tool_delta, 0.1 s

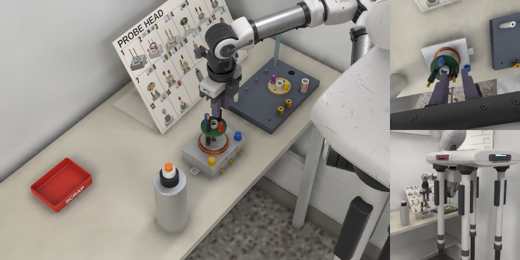R 50 1095 1021, 0 100 0, 64 0 77, 25. Base. Camera 1258, -1 76 65, 100 1 0

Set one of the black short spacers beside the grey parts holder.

R501501512500500500500 B500500500
